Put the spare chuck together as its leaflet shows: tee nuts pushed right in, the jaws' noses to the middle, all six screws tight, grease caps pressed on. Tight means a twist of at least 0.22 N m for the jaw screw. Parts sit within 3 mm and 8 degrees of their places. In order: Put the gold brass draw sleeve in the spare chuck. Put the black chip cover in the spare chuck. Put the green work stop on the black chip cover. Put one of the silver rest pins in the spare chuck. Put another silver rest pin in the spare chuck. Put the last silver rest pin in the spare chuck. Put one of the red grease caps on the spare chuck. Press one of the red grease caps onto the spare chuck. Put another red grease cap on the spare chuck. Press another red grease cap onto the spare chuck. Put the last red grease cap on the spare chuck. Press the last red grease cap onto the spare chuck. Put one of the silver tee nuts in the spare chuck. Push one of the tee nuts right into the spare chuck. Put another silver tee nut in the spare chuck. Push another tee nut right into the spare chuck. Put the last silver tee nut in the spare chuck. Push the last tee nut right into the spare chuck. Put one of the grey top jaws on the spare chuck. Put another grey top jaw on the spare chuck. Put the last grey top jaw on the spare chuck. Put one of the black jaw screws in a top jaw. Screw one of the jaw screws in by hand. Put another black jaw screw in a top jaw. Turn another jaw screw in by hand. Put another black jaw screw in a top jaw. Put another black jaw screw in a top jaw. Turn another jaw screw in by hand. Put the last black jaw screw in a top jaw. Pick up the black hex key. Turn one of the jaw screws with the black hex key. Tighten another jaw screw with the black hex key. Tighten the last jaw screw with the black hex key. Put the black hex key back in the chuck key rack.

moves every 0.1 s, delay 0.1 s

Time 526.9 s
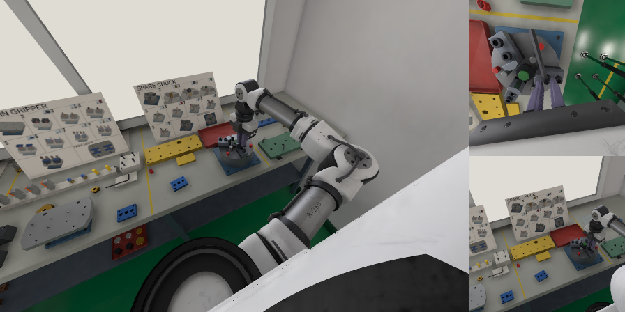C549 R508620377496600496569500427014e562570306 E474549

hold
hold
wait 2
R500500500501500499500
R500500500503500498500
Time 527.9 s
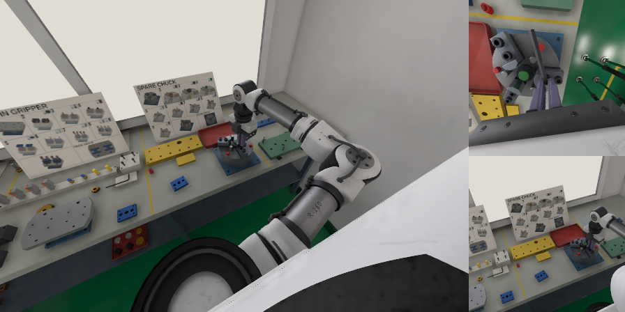C549 R508620377500600500569500427007e563569305 E474549

hold
R500500500500497499500
R500500500500495499500
R500500500500494500500
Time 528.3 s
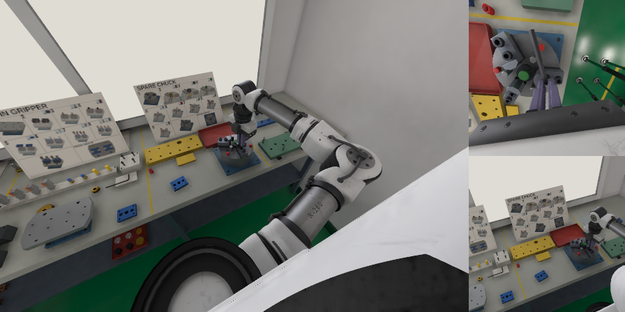C549 R508620377500600500571500429007e562569305 E474549

R500500501500494500500
hold
hold
R500500500501497500500e501497499
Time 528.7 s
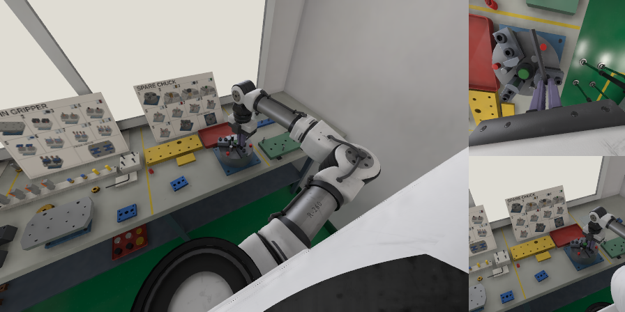C549 R508620377500600500575500433007e562569305 E474549

R500500500501495500500
R500500500500494500500
R500500500500494500500
R500500500500495500500
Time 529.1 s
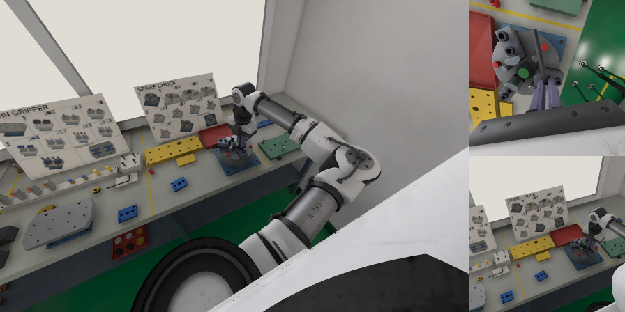C549 R508621377500600501578500438007e563570305 E474549

hold
hold
R500500500500497500500
R500500500500495500500
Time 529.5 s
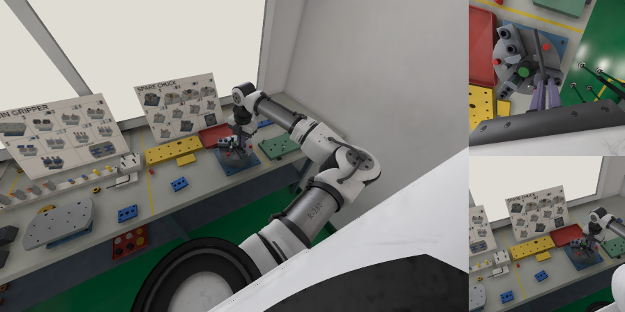C549 R508621377500600501580501440007e563570305 E474549

R500500500500493500500
R500500500499494500500
R500500500499496500500
hold
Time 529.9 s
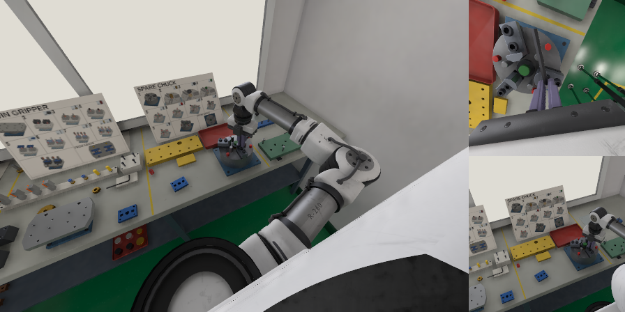C549 R508621377500600501584501446007e563571305 E474549

hold
R500500500500497499500
R500500500500494499500
R500500500500493500500
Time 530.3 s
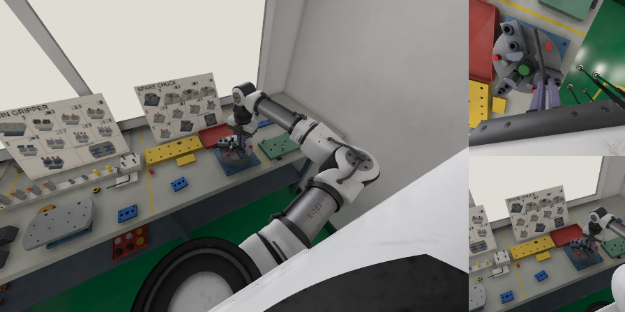C549 R508621377500600501586500449007e563571305 E474549

R500500500500494500500
R500500500500496500500
hold
hold
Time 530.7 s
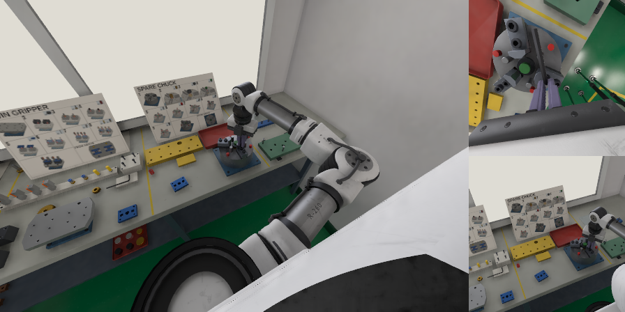C549 R508621377500600501589501455007e563571305 E474549

R500500500500480500500
R500500500500460500500e499500501
R500500500500452500500
R500500500500455500500
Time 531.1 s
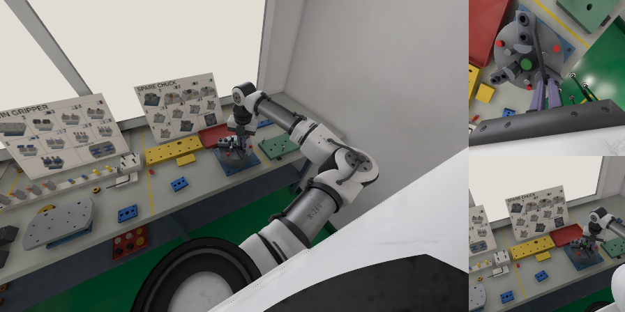C549 R508620377499600501599501489007e563571305 E474549

R499500500500471499500e499500501
hold
R499500500500498500500
hold
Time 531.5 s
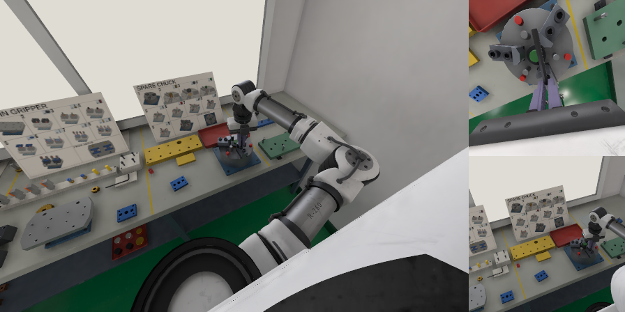C549 R508619377500600501597500523007e562570305 E474549

hold
R500500500500490500500
R500500501500478500500
R499500501500466500500e500502501
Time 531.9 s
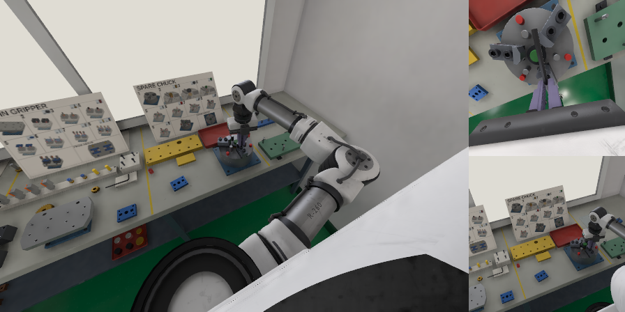C549 R508619377500600501595500532007e562571305 E474549

R499500500500457500500
R499500500500452500500
R499500500500451500500e500503500
R499500500500451501500
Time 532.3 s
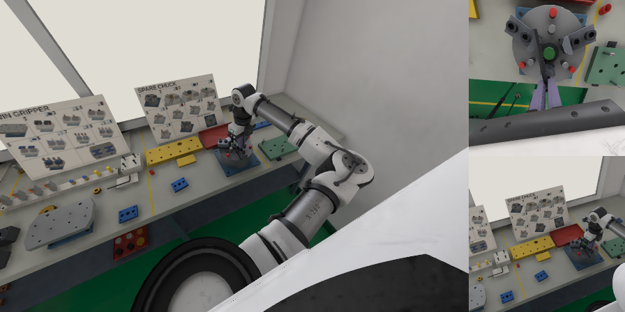C549 R507622377500600500558500581007e562575306 E474549

R499500500500451501500e500501499
R499500500500451501500
R499500500500452500500
R499500500500460500500e500501500
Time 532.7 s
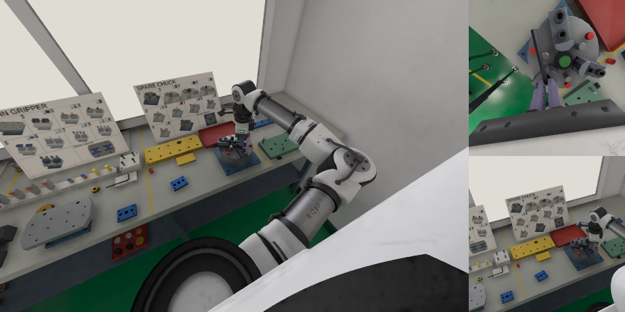C549 R507619377499600499491501600007e562573306 E474549

R499500500500471501500
R500500500500485501500
hold
hold
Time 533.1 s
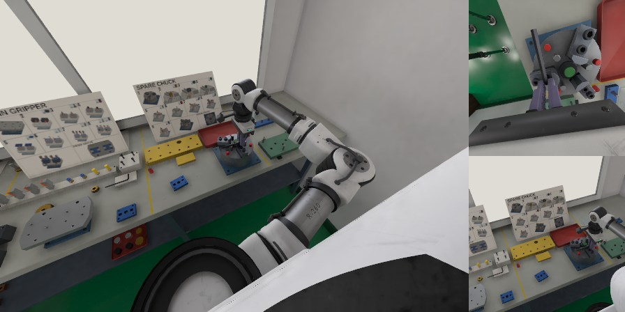C549 R507619376499600499457500590007e562573306 E474549

R499500500500500500500
R499500501
hold
R498500502
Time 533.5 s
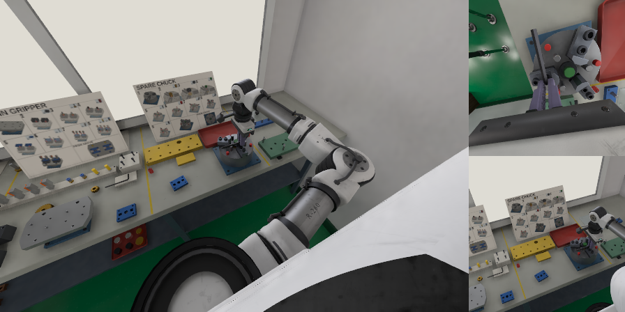C549 R507619377500600499457501590007e562573306 E474549

hold
R498500502
hold
hold
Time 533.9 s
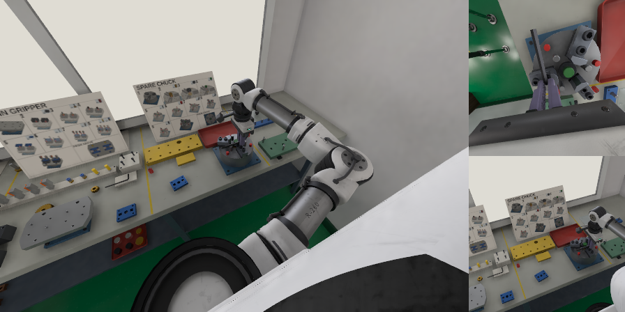C549 R507619377500600499457501590007e561573307 E474549

R499500501
hold
R499500500
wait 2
R499500500500510501500
R499500500500523501500e501498499
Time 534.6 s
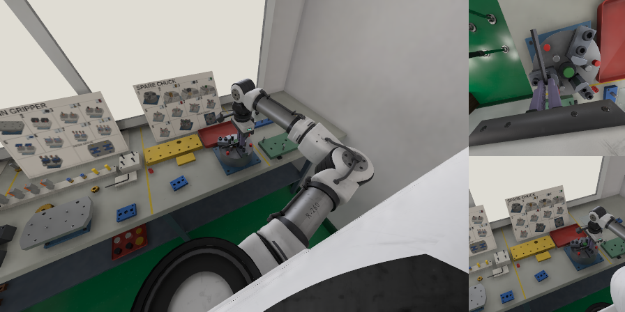C549 R507619377500600499462501592007e562573306 E474549

R499500500501537500500
R499500501501547500500e500497499
R499500501500552501500
R499500501500554501500e500497500
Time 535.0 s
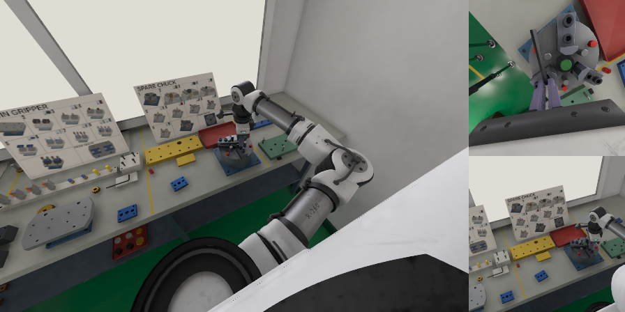C549 R507618377500600500513500599007e562571306 E474549

R499500501500554500500
R499500501501554500500e500496499
R499500501501553500500
R499500501500552501500
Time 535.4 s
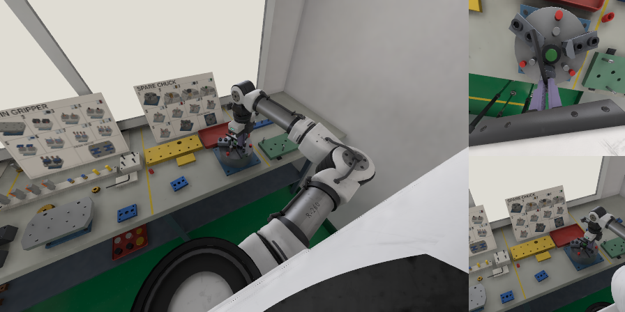C549 R507618378500600501578500562007e562570306 E474549

R499500501500543501500e501496500
R499500501500532500500
R500500501501518500500
hold
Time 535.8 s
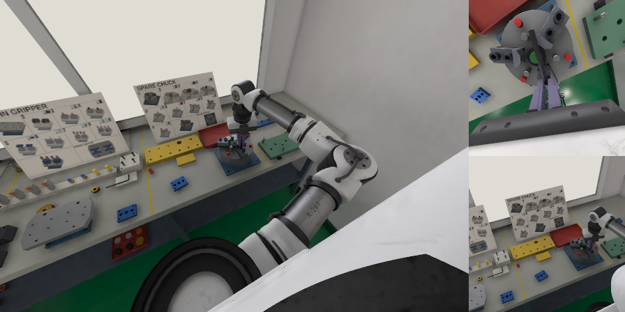C549 R507620378500600500599500513007e562571306 E474549

R500500501500502501500
hold
R499500501500504500500
R499500501500520500500
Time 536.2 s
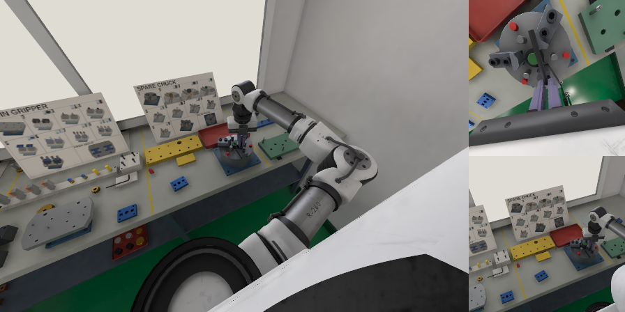C549 R508620378500600501600500510007e562571306 E474549

R500500501500538500500e500497499
R500500501500547501500
R500500501500546500500
R500500501500530500500e500496499
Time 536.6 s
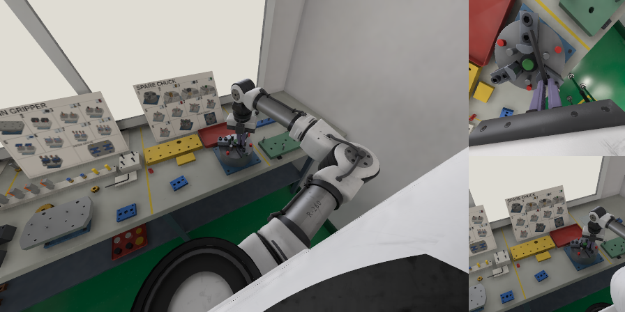C549 R508618378500600500591500459007e562569306 E474549

hold
hold
hold
R500500501501508501500
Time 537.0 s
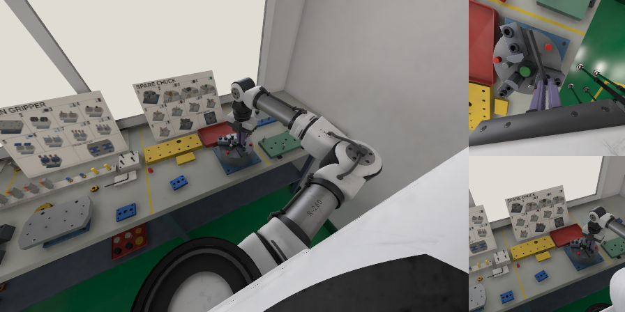C549 R508618378501600500583500444007e562567306 E474549

R500500501501514501500
R500500501500516500500
R500500501500514500500
R500500500500510501500
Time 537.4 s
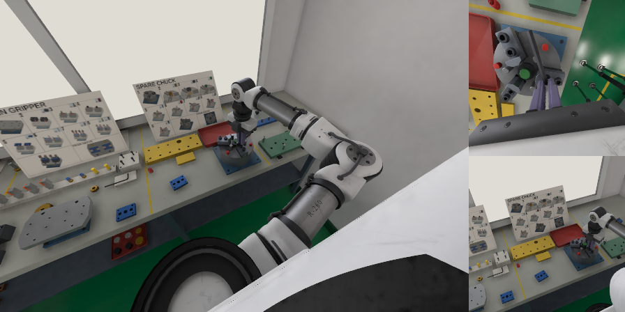C549 R508618378501600500572499431007e562567306 E474549

R500500500501507501500
hold
R500500501500502500500
hold
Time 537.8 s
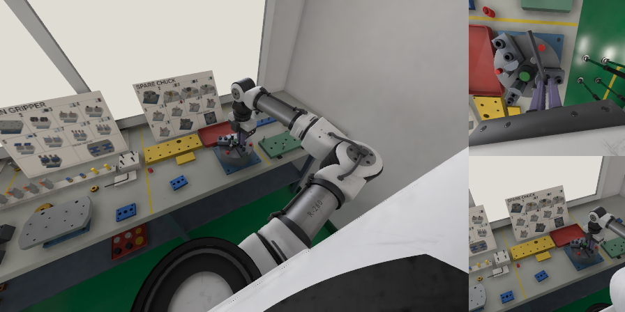C549 R508618377501600501567500426007e562567305 E474549

hold
R500500500500508501500
R500500500500514501500e501496499
R500500500500515500500
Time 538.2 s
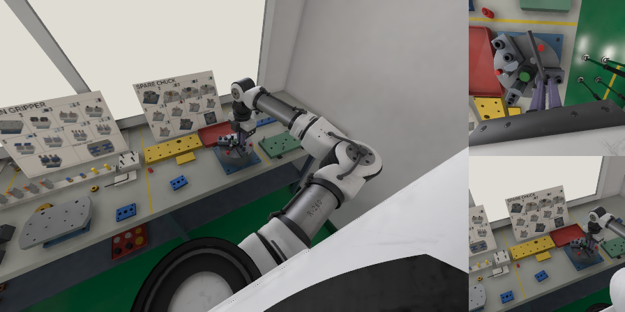C549 R508618377501600500562500421007e562567305 E474549

R500500501501513500500
R500500501501510500500
R500500500500507501500
R500500500500504501500
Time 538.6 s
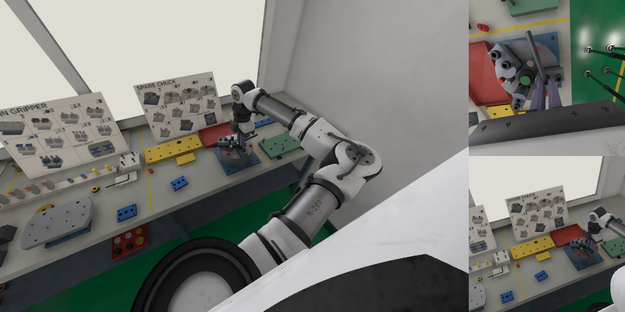C549 R508619377501600500548500412007e562567306 E474549

hold
hold
R500500500500508500500
R500500500500515500500
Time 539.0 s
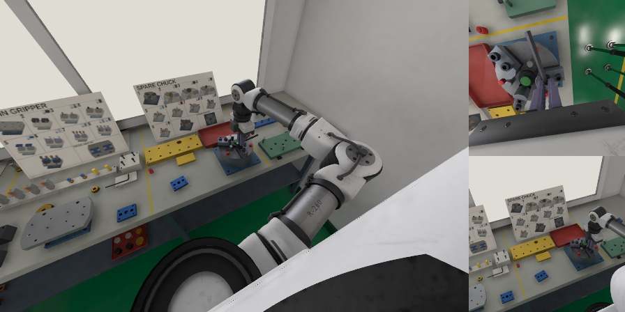C549 R508619377501600500546500411007e562567306 E474549

R500500500501516500500
R500500500501513500500
R500500500500510501500
R500500500500507501500
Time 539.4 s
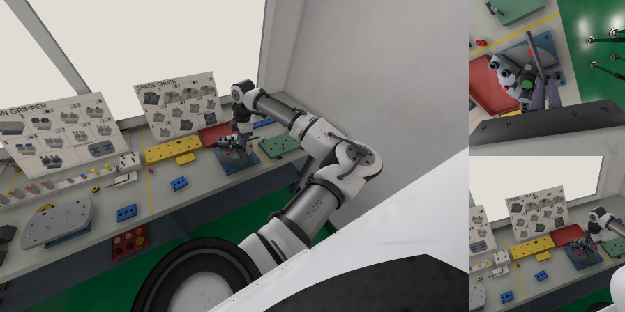C549 R508619377501600500528500404007e562567305 E474549

hold
R500500500501502500500
hold
hold
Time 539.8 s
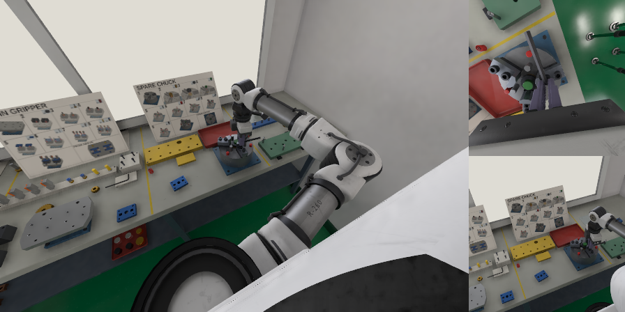C549 R508619377501600500524500403007e562567305 E474549

R500500500500508500500
R500500500500515500500e500496499
R500500500500516500500
R500500500501514500500
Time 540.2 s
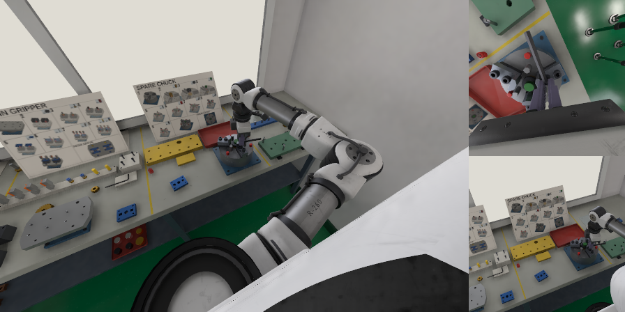C549 R508619377501600500510499400007e562566306 E474549

R499500500501510500500
R499500500501507501500
hold
hold
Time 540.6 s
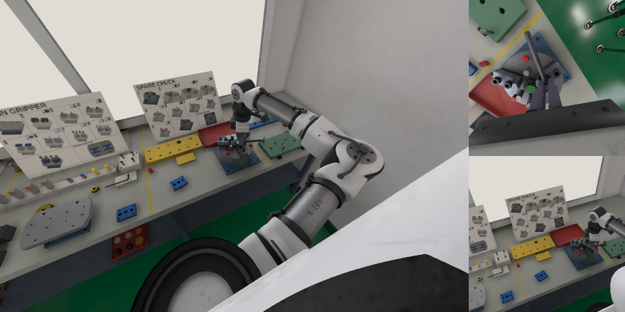C549 R508619377501600500500500400007e562566305 E474549

R499500500500508500500
R499500500500515500500
R499500500501516500500
R499500500501514500500
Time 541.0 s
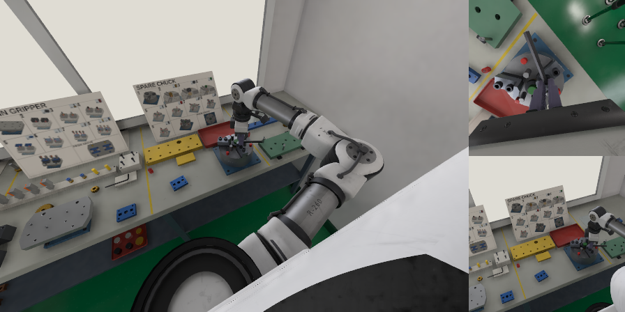C549 R508619377501600500486500401008e562566305 E474549

R499500500501511501500e501497499
R499500500500507501500
R499500500500504500500
hold
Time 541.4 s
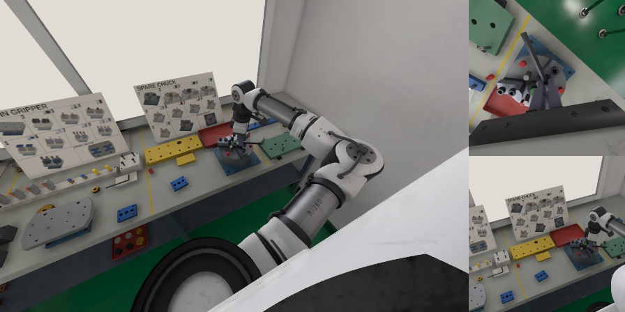C549 R508620377501600499476499403008e561566306 E474549

R499500500501502500500
hold
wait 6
R499500500501497501500
R499500500501493501500
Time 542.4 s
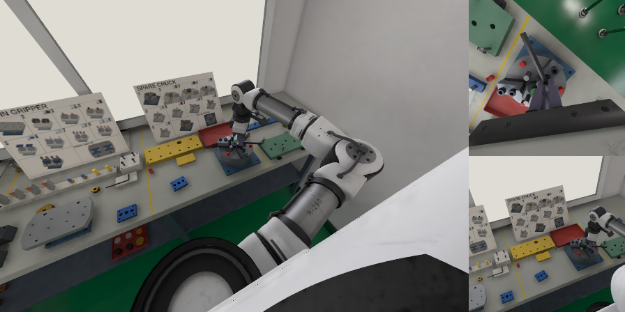C549 R508620377501600499476500403008e562566305 E474549

R500500500501491500500
R500500500500492500500
R500500500500495500500
hold
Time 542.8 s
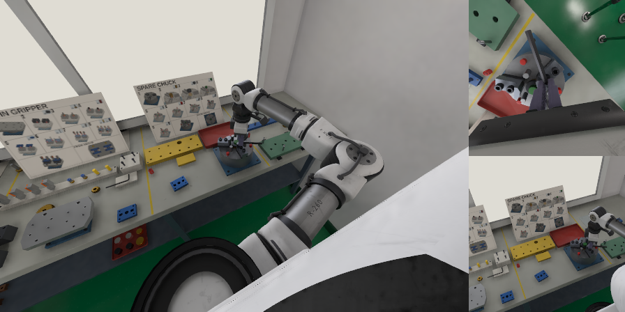C549 R508620377500600500488500401007e562567305 E474549

hold
R500498500
R500496500
R500491500
R500487500
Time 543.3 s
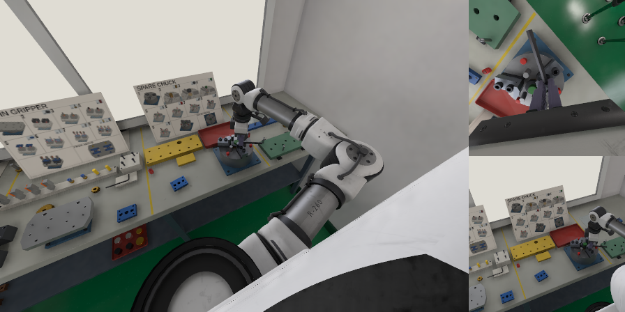C549 R508619377500600500489500401007e562566305 E474549

R500484500
R500487499
R500492500
hold
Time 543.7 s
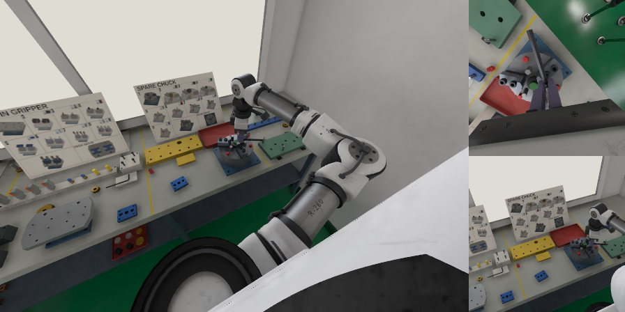C549 R508613377501600500488500401007e562564305 E474549

hold
hold
R500500500500490500500e500498499
R500500500500478500500
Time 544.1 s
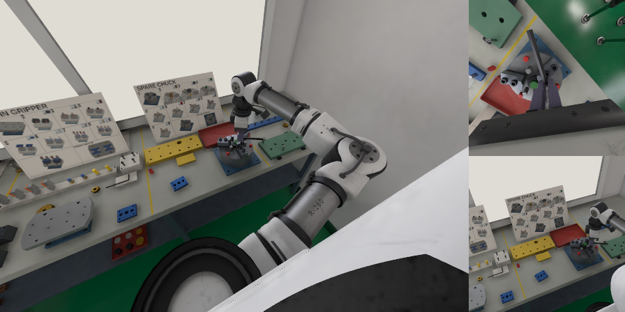C549 R508613377501600500498500400007e561563305 E474549

R500500500500465500500
R500500500500456500500e500504501
R500500500500451500500
R500499500500450500500e500504501
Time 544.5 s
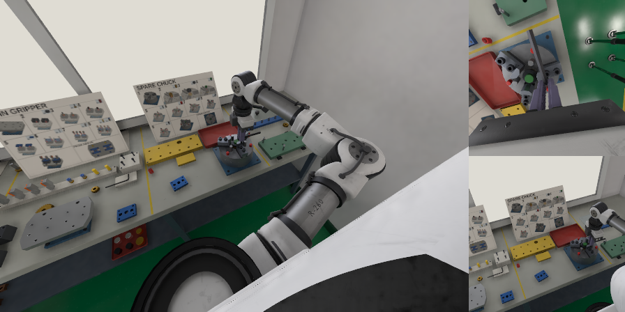C549 R508613377500600500558500419007e562565306 E474549

R500500500500450500500
R500500501500451500500e500504501
R500501500500450500500
R500500500500450500500e500503500
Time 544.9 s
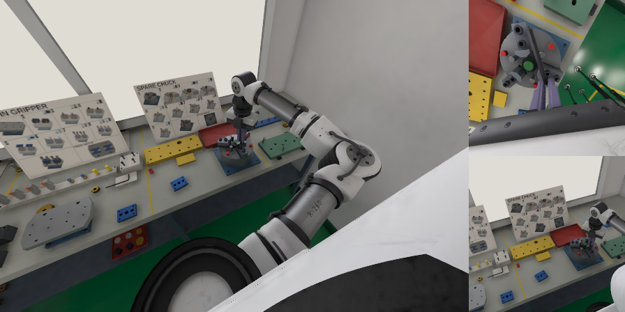C549 R508614378500600501598500478007e562568306 E474549

R500500500500450500500
R501499500500452500500e500503500
R500500500500460500500
R500500500500471500500
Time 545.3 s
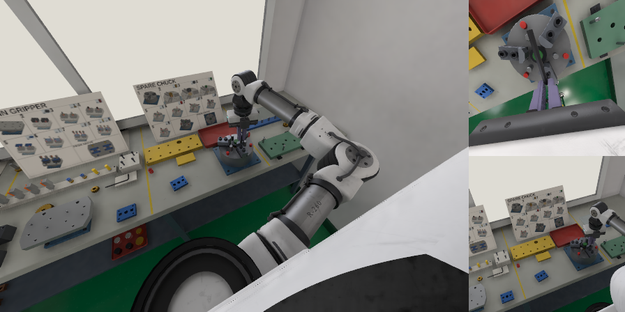C549 R507612378499600500594501535007e561569306 E474549

R500500500500484500500
R500500500
hold
hold
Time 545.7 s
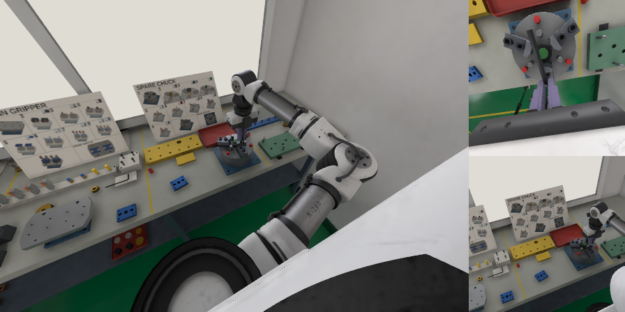C549 R507612378499600500588501548007e561569306 E474549

R500500500500491500500
R500500500501481500500e500499500
R500500500501470500500
R500500500500462500500e500501500
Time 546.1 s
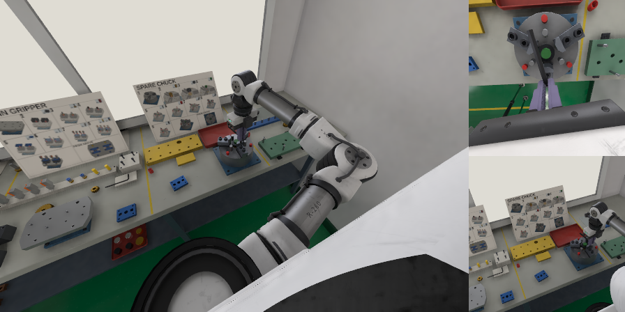C549 R507612378499600501573500568007e562569306 E474549

R500500500500458500500
R500500500500457500500e500501501
R500500500500457500500
R500500500500457500500
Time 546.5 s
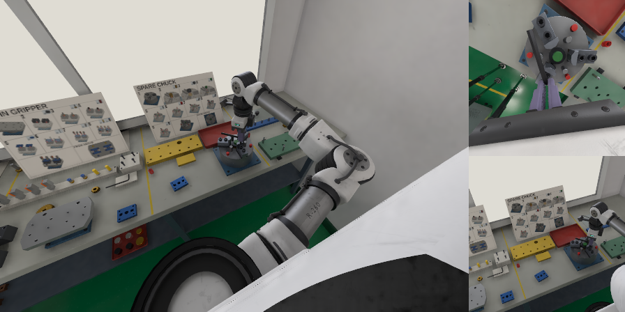C549 R507615377499600500520500598007e561573307 E474549

R500501500500457500500
R500499501501459500500e499500500
R500500500500466500500e500493499
R500500500500475500500e501485497
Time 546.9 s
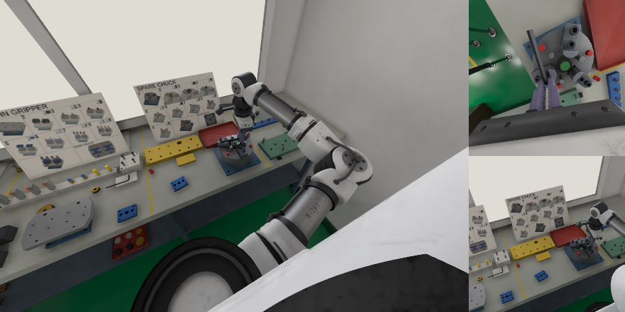C549 R507613377499600499459500591007e561571306 E474549

R500498500500486500500
hold
R500500500
hold
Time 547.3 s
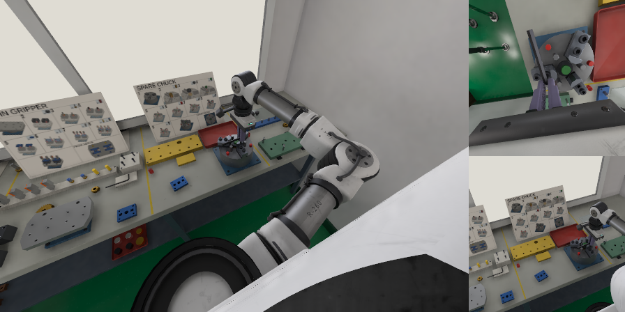C549 R507613377499600499452500588007e561568306 E474549

R500500500500499500500
R498500501500492500500
R496500502500485500500
R494500504500481500500e496499505
R492500506500481500500
